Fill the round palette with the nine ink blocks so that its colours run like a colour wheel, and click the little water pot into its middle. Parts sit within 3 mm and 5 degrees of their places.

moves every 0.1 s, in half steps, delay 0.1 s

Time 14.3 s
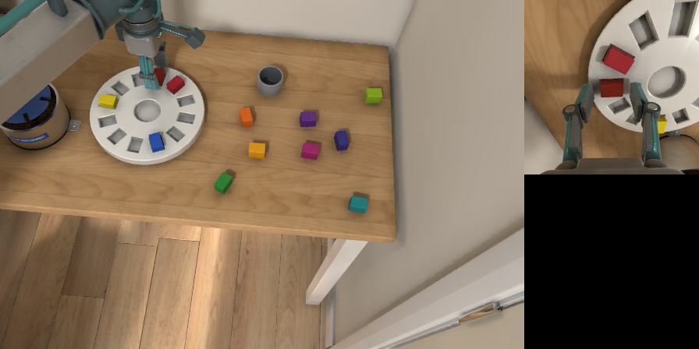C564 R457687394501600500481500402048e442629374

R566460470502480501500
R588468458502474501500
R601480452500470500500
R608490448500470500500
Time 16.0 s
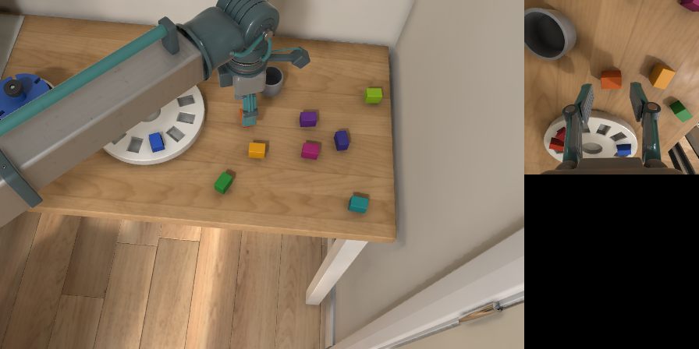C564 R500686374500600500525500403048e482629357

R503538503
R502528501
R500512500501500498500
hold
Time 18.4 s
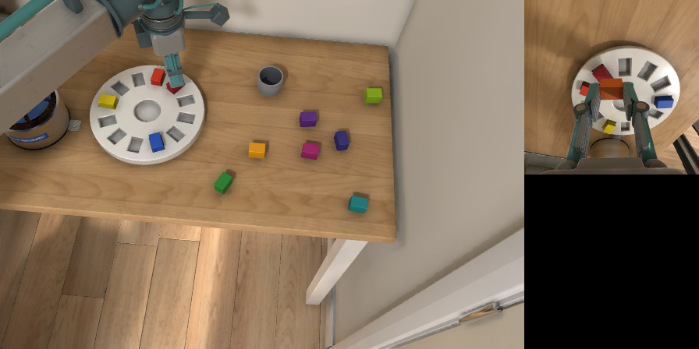C564 R462678389500600500530500405029e444622370

R417524531502496501500
R443526522500498500500
R467520513
hold
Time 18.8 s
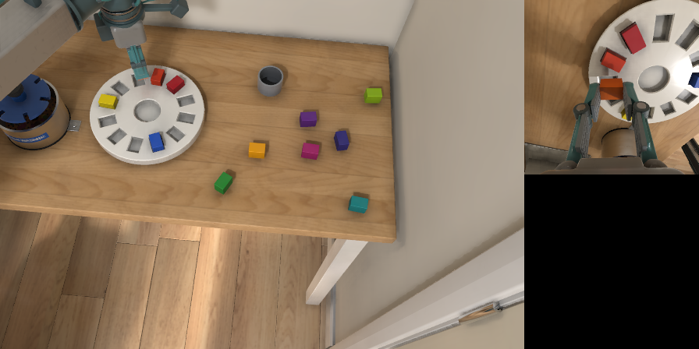C564 R448682394500600500532500405029e434626373

hold
hold
hold
R500502500
R501506498
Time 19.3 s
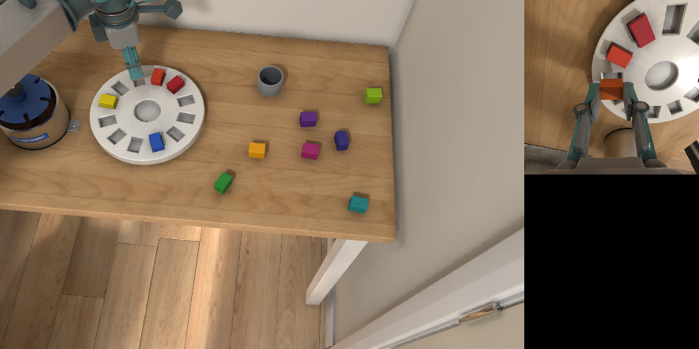C564 R447683394500600500532500405029e433626373

R501510498500498500500
R501512498
R501514498
R500514500
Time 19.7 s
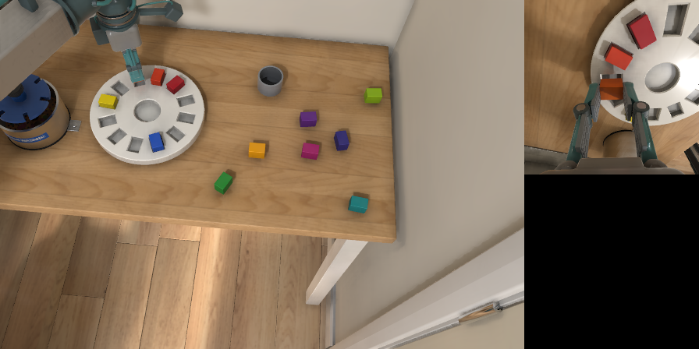C564 R447685394500600500533500406029e434628373

R500512500
R500512500
R500512500
R500514500
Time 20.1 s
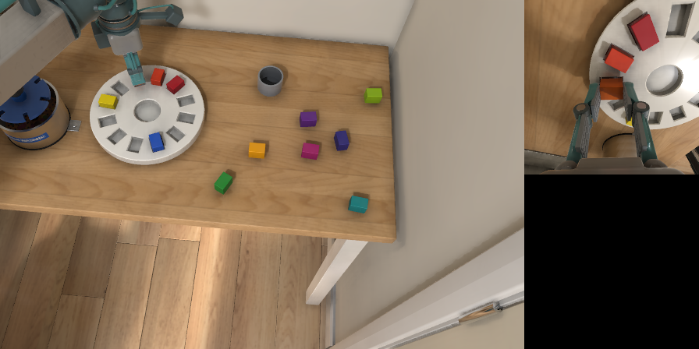C564 R447687394500600500533500406029e434630373

R500514500
R500514500
R500510500
hold
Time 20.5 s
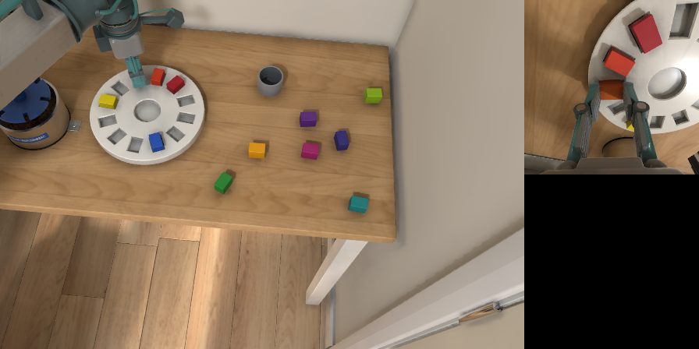C564 R447690394500600500533500406029e434632373

hold
hold
R500500500500500500519
hold
hold
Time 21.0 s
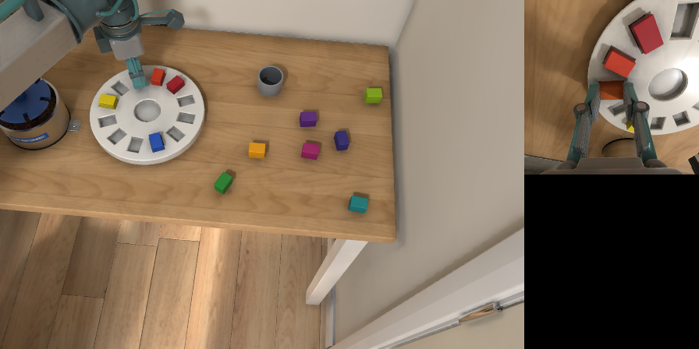C564 R447690394500600500533500406030e434632373

hold
hold
hold
R500498500
R501484498500498500500
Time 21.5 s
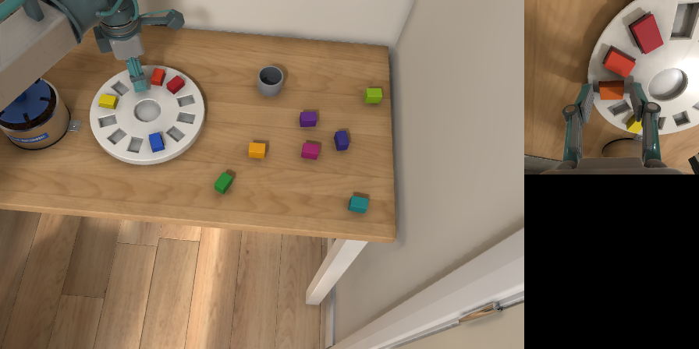C564 R447690394500600500533500406048e434632373

R506468495500494500500
R524460484500484500500
R544462472500472500500
R567470458500462500500
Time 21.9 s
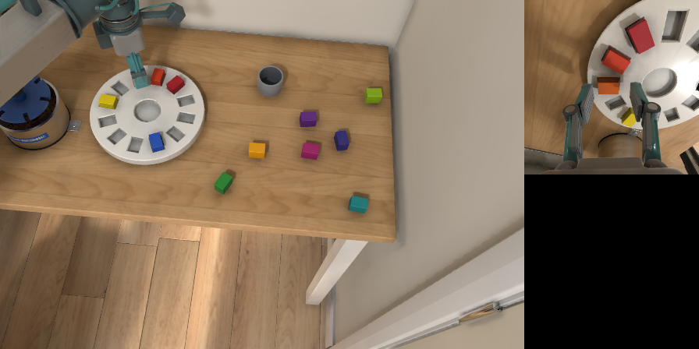C564 R449685392500600500538500407048e435629372

R581476450500456500500
R586484445500452500500
R589490442500452500500
R589494442500450500500
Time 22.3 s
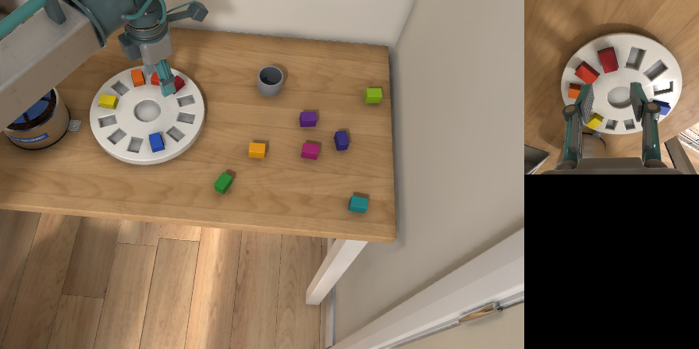C564 R464681383500600500563500422048e449624363

R589496442500450500500
R589498444501450498500
R589500442501452498500
R589502442499452497500
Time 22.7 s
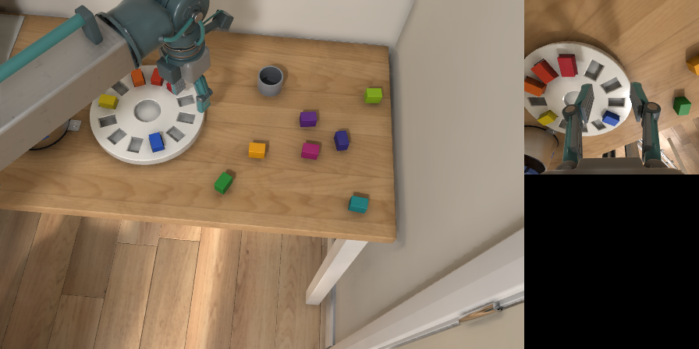C564 R479680373500600501582501443048e462624355

R589506442498452499500
R591508444498450499500
R588512446500450500500
R581516448500454500500
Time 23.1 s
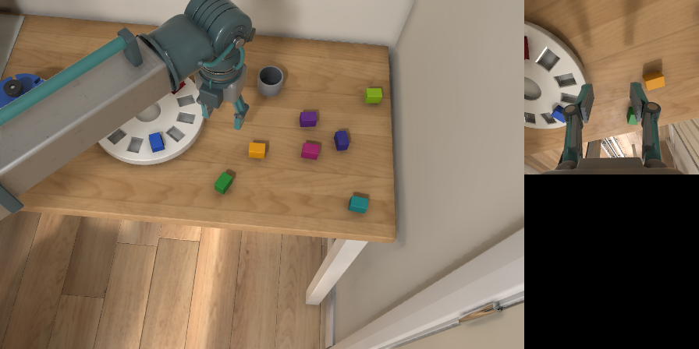C564 R494682364500600500595500469048e475625347

R571520453500460500500
R555520465500468500500
R539520475500476500500
R521514486
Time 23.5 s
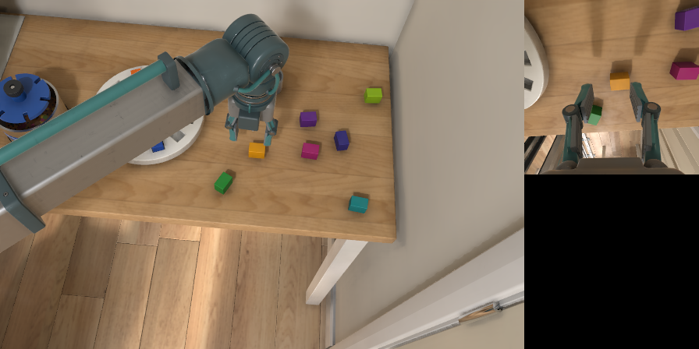C564 R504685357499600500599501489048e485628341

hold
hold
hold
R500518500499498497500
R502536501
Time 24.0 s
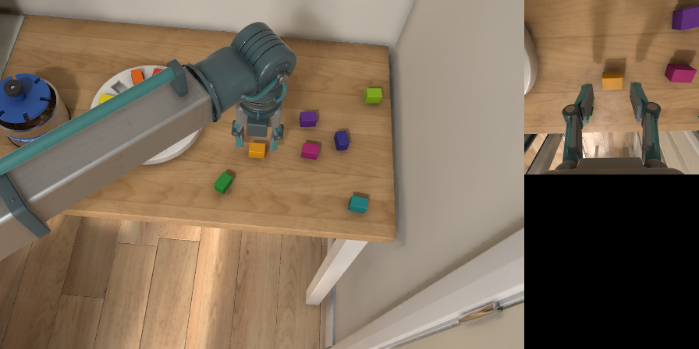C564 R506686356500600500600500492048e486629341

R502540501
R502528501
R500514500
hold
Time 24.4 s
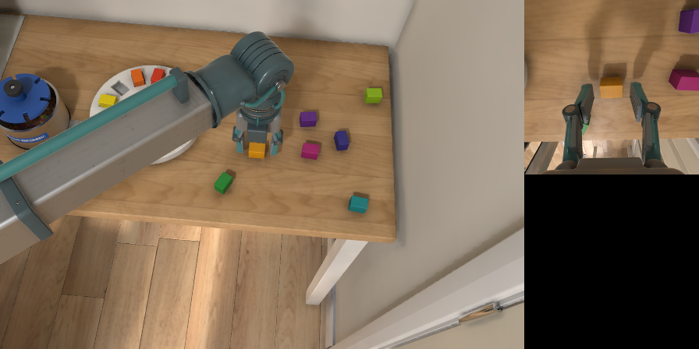C564 R506692356500600500600500493048e486634341

hold
R500500500500500500472
hold
hold
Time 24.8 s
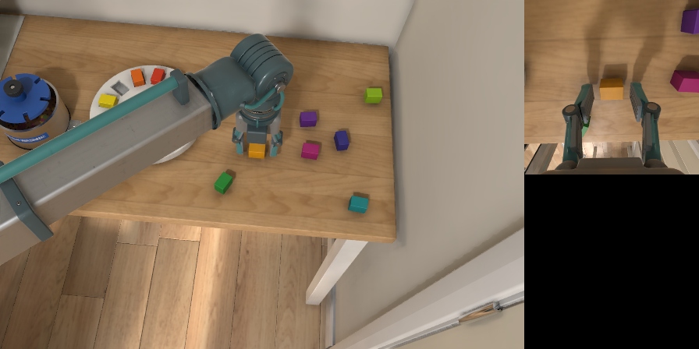C564 R506692356501600500600499493047e486634341

hold
hold
hold
hold
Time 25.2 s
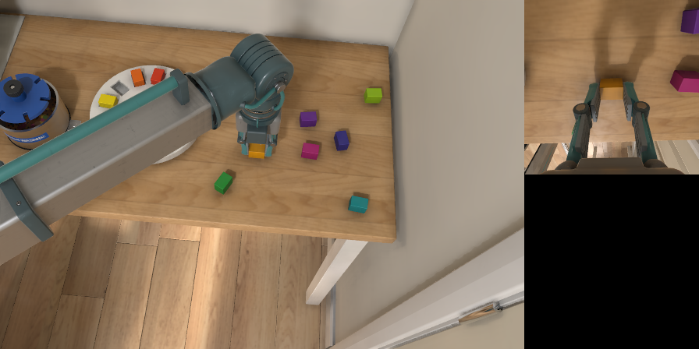C564 R506692356500600500600499493029e486634341

hold
R497490501500502500500
R492474504500504500500
R477458512500510500500
R456448522500516500500
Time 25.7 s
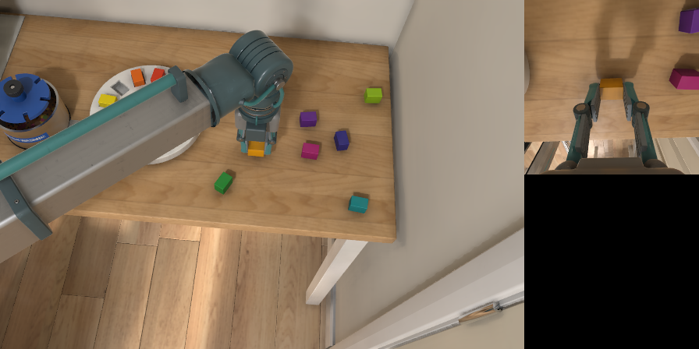C564 R505688357501600500600499490029e485631341

R429448532500522500500
R409452543500526500500
R394462551500528500500
R387472553500530500500
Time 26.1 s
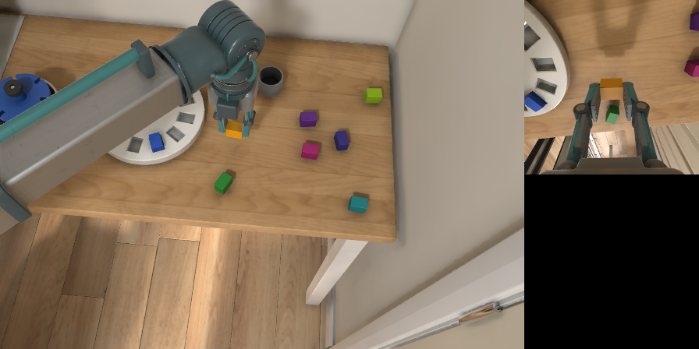C564 R491680363501600500597499477029e472624347

R384482556500530500500
R382488556500530500500
R382494558502530501500
R382498556501530503500
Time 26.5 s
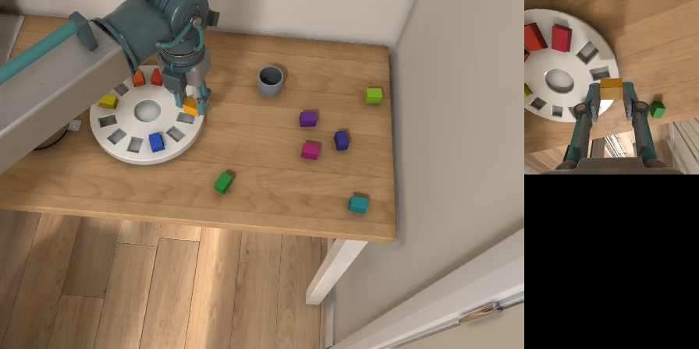C564 R471678373501600499592499460029e454622354

R382504556501530503500
R382508556499530502500
R387514555500530500500
R399518550500528500500
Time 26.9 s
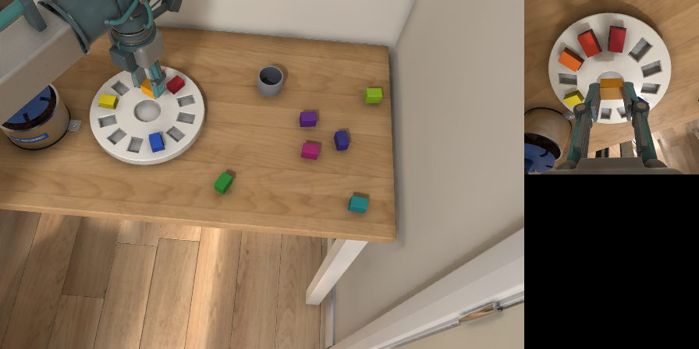C564 R452679382501600499583499444029e437622362

R416522541500522500500
R439522529500516500500
R461520519502512501500
hold
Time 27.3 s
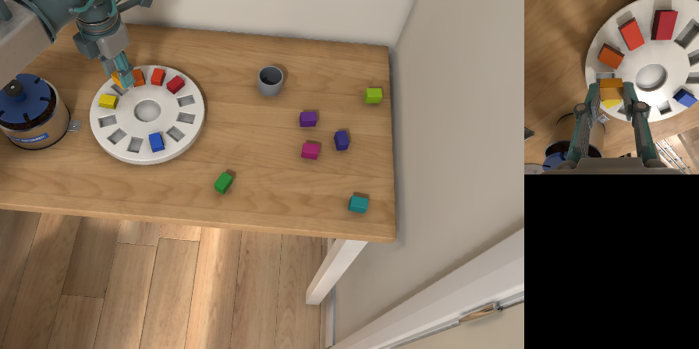C564 R440682388501600499576499435029e426626367

R492506504
hold
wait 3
R501504498
R499508497
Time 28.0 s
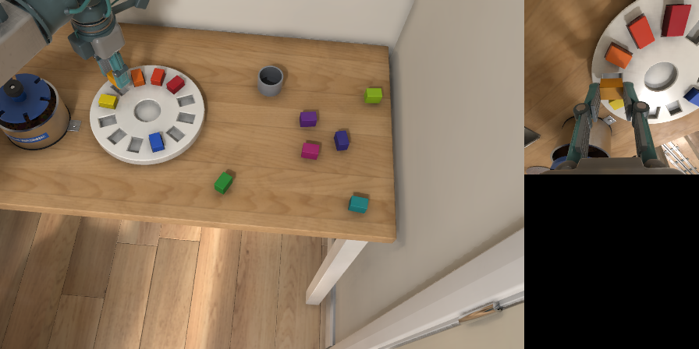C564 R439683389501600500575500434029e425626367

R499512497500498500500
R499514497
R501514498
R500514500
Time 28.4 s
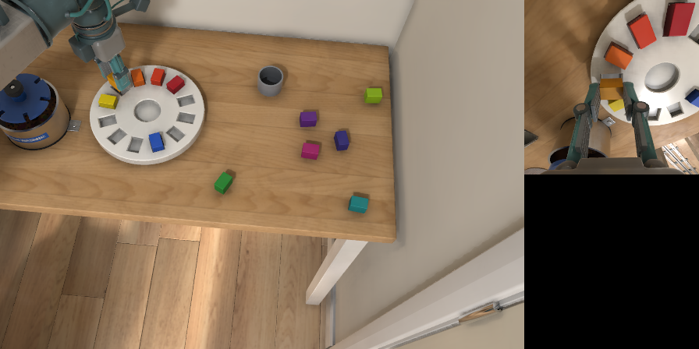C564 R439685388500600500576500435029e425628367

R500512500
R500512500
R500512500
R500514500
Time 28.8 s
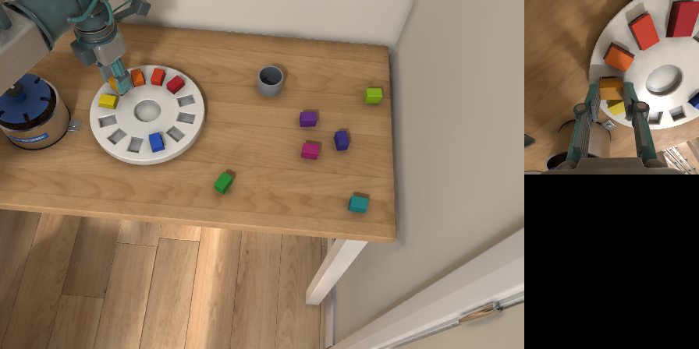C564 R439687388500600500576500435029e425630367

R500514500
R500514500
R500508500
hold
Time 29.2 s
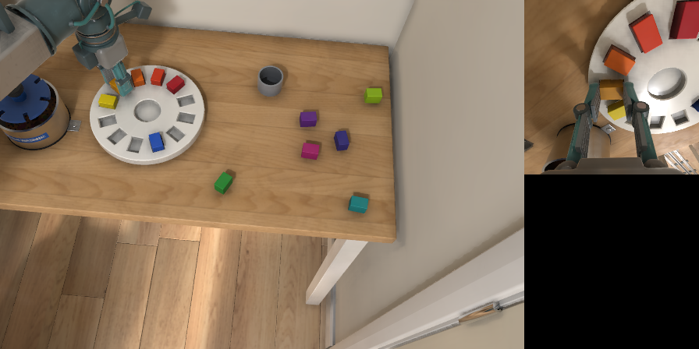C564 R439690388501600500576500435029e425632367

hold
hold
R500500500498500499515
R500500500498500499512
hold
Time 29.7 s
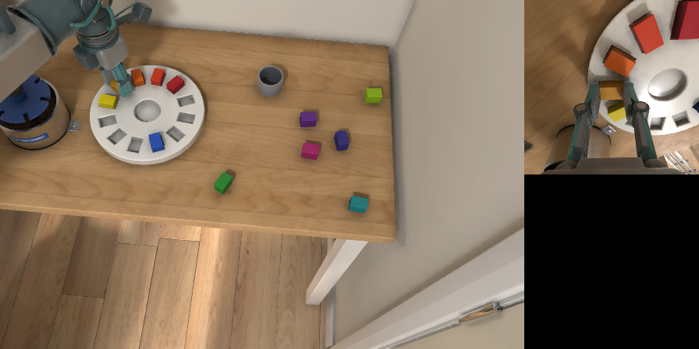C564 R439690388501600500576499435029e425632367

hold
hold
hold
R501498498
R503484499
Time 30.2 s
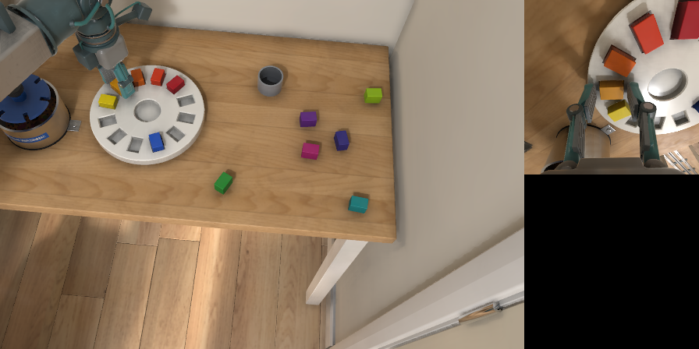C564 R439690388501600499576499435041e425632367

R511468499502498501500
R538460499504492499500
R571462499506486500500
R602470500509482499500
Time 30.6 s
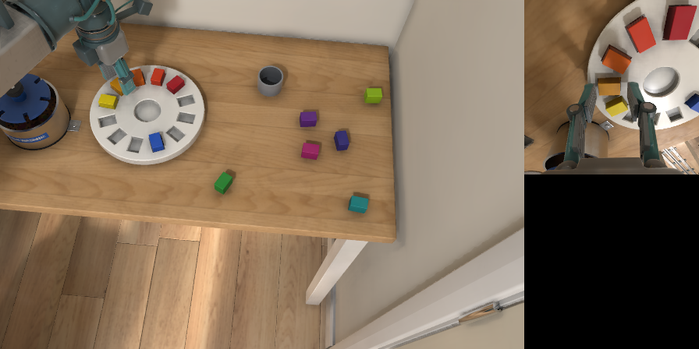C564 R442685388501600500577500437041e430627366

R621476502509480497500
R630482500512478495500
R634486500510478495500
R635490498510476495500
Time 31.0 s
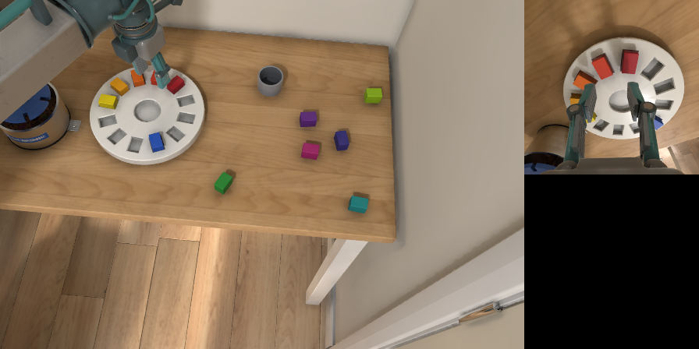C564 R462681388502600506584502446041e448624364

R637492498510478495500
R637494498513478493500
R637496498513478493500
R634498500511476493500
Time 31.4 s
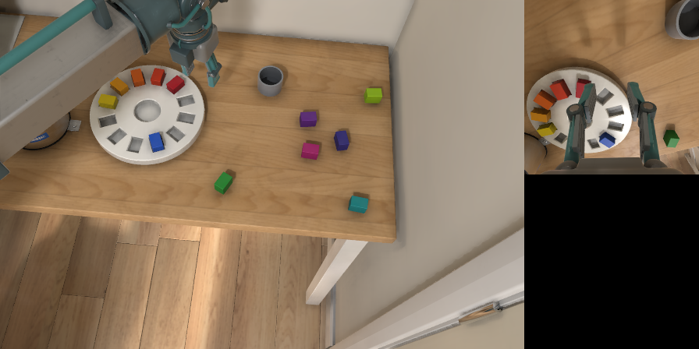C564 R485680388504599513591502458041e468624362

R634498500511476493500
R637500498511478493500
R637502498511478491500
R637502498511478491500
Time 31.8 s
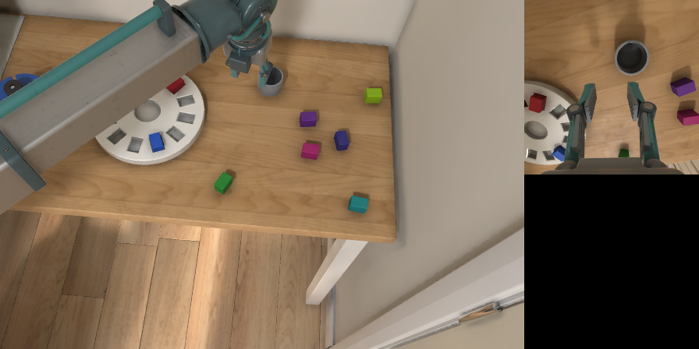C564 R508679387505598520596501471041e489624359

R635504498509478490500
R634506500509478490500
R634508500509478490500
R634510500511478491500
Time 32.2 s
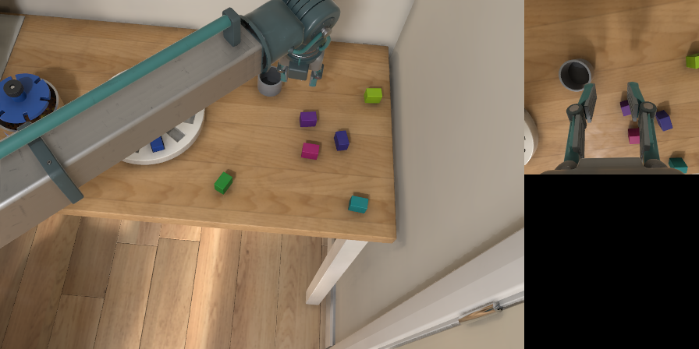C564 R530680387507596526599497484041e509626357

R632512499509480490500
R624514499509480490500
R609516498509482490500
R586516499507486492500
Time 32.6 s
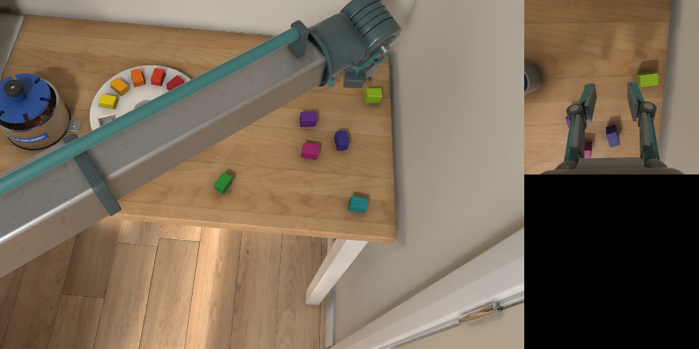C564 R552682387508594532600493496041e529629354

R563516499504490493500
R535510501
R517506499
hold
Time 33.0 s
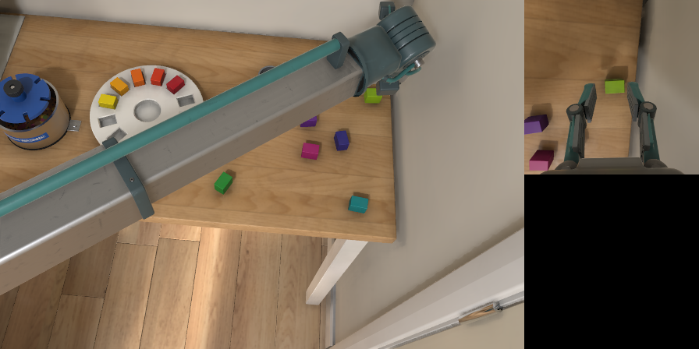C564 R562685387510593535599489501041e536631353

hold
hold
R502520501502500501500
R504538501
R504542501
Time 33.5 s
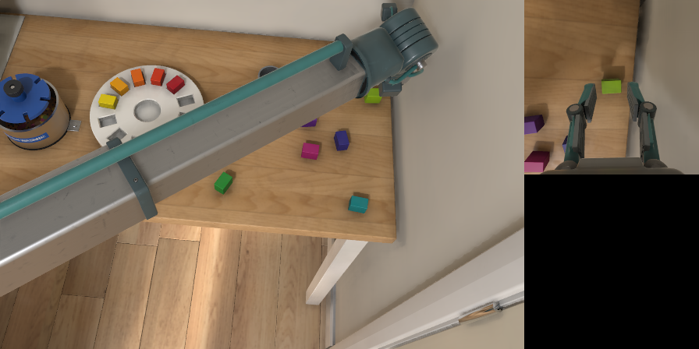C564 R563686387510593536599489501041e536634353

R504530501
hold
R500504500
hold
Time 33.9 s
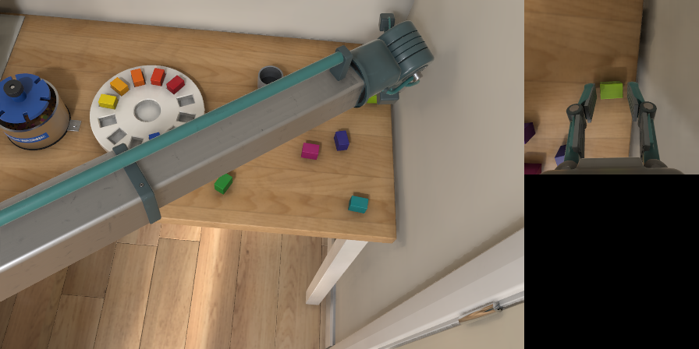C564 R563691387510593536599489501041e537637353

R500500500499500502479
R500500500
hold
hold
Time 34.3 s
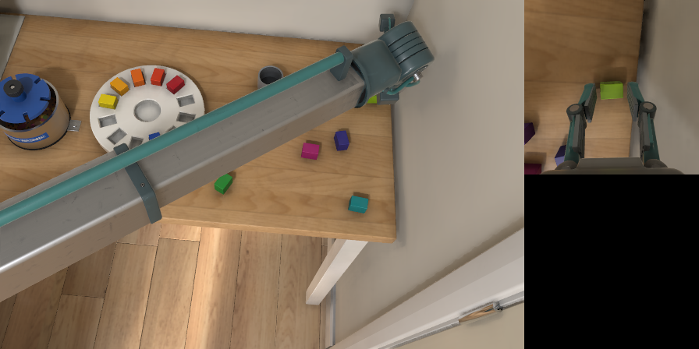C564 R563691387509593536599490501034e537637353

hold
hold
R494492500
R486476498501498498500
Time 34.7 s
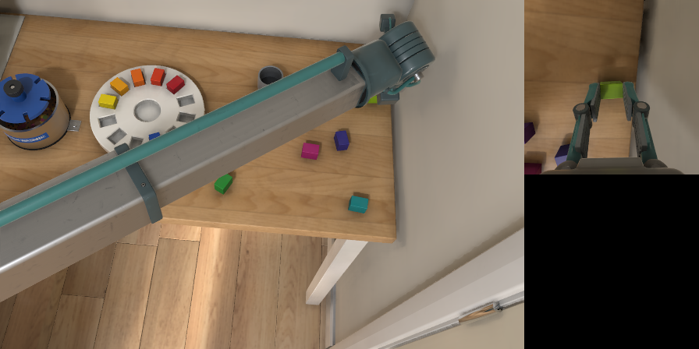C564 R563691387509593536600490501029e537637353

R466460496501496498500
R440452492500494500500
R410454487500492500500
R386460483500492500500
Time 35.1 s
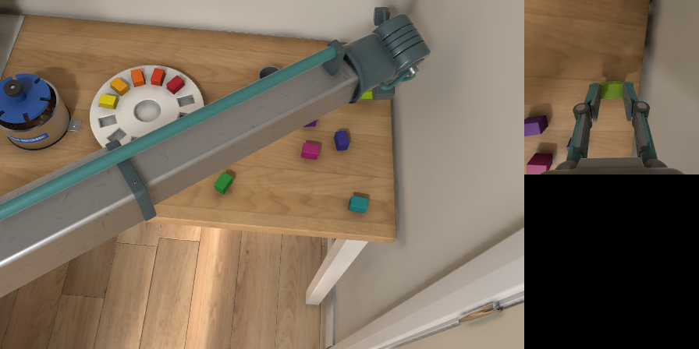C564 R557685386508593536599490504029e529631352

R372468481500490500500
R364474479500490500500
R364480479499490502500
R362484478499490502500
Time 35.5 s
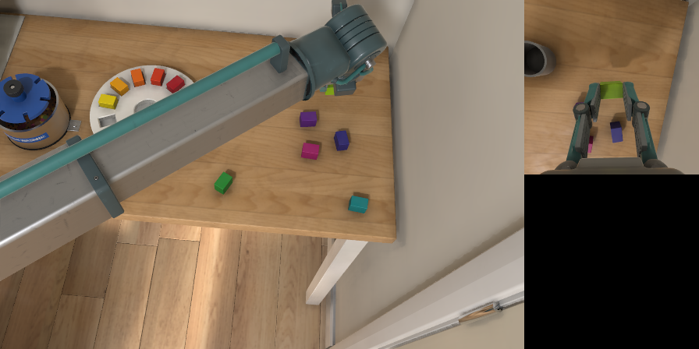C564 R536679383507593537599489509029e509626347

R362488480499490502500
R360490480500490500500
R362492478500492500500
R360494480500490500500
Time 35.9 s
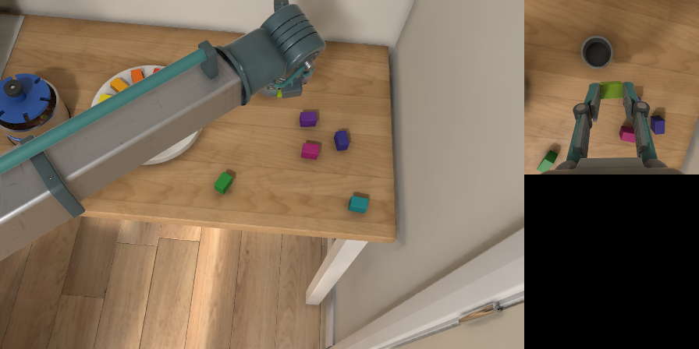C564 R512677380505593537598489514029e487624343

R362498480499490502500
R362500480499490502500
R362500478499490502500
R360502478500490500500
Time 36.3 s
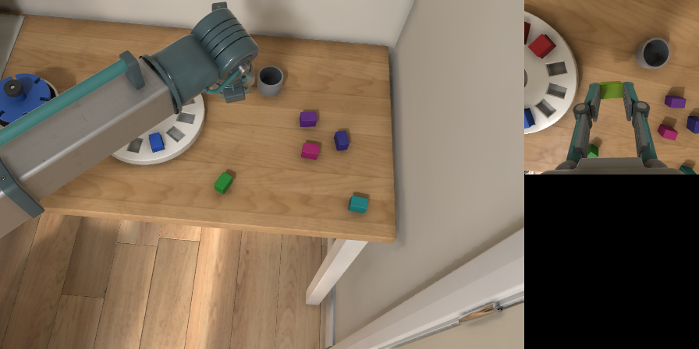C564 R489677376502593537597490520029e466624339

R360504480500490500500
R362506478500490500500
R362508480499490502500
R362512478499490502500
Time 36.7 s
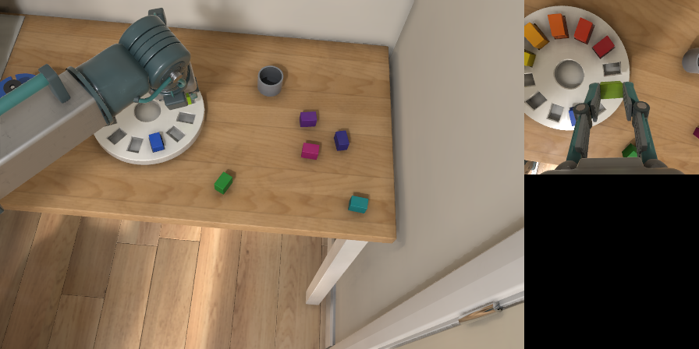C564 R465678373501593537596489525029e445625334

R368514480499492502500
R378518481502492501500
R400518484502492501500
R424518489
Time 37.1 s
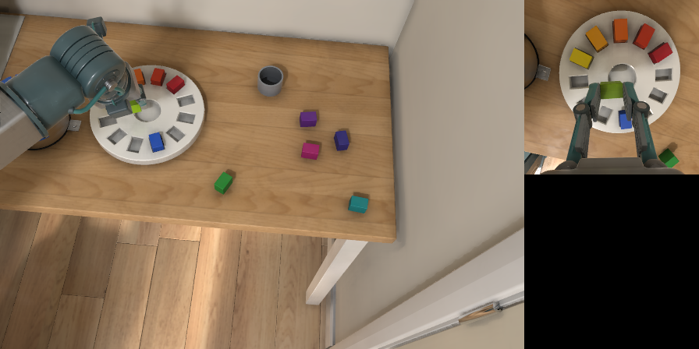C564 R444680370498593537595490530029e426627329

R452514493
R474508496
hold
hold
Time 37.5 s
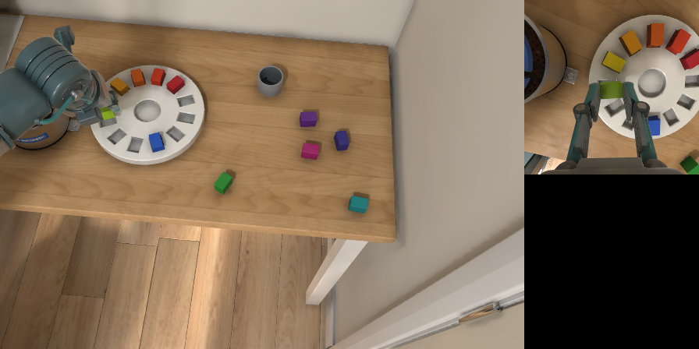C564 R436682369498593537594490532029e421629328

hold
R500502500
R500504500
R500506500
R501508498
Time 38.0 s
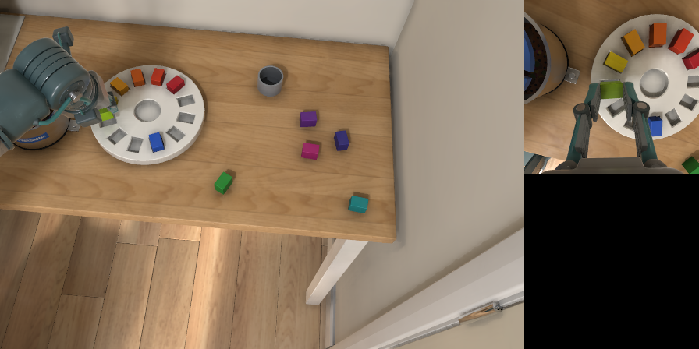C564 R435683368497593537594490532029e421629328

R501510498
R501510498
R501510498
R501510498
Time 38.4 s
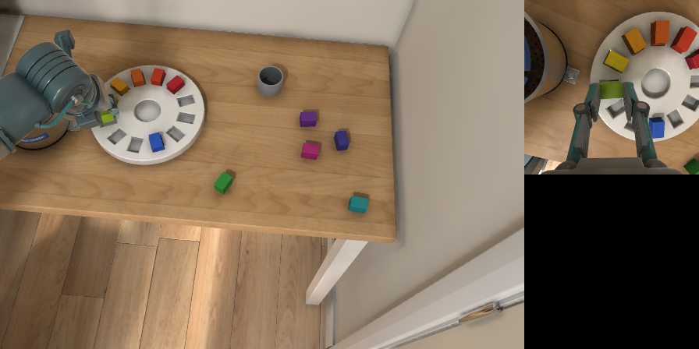C564 R435684368497593537594490532029e421631328

R501512498
R500514500
R500514500
R500512500
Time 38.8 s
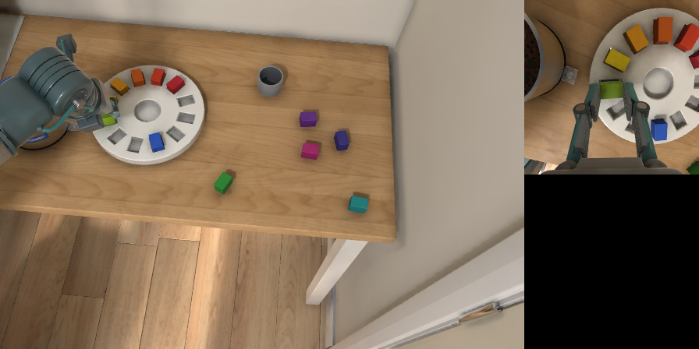C564 R435687368497593537594490532029e421633327

R500512500
R500516500
R500518500498500499500
R501512498
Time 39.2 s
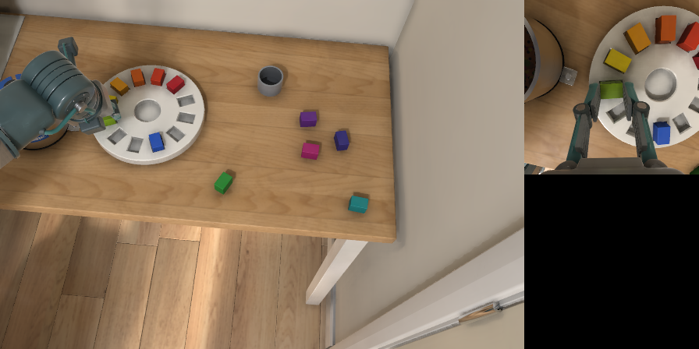C564 R435689368497593538594490532029e421634327

hold
hold
R501502498500500500519
hold
hold
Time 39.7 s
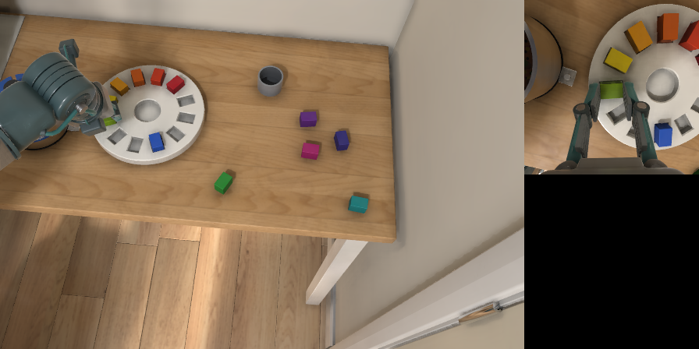C564 R435689368497593538594490531031e421635327

R500502500
hold
hold
R502490501
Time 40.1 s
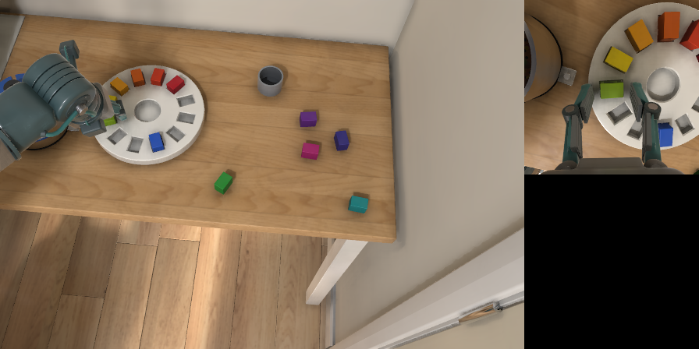C564 R435690368498593537594490531048e421635327

R503474499498498499500
R518462491497494497500
R543458478492486493500
R572464464486476491500
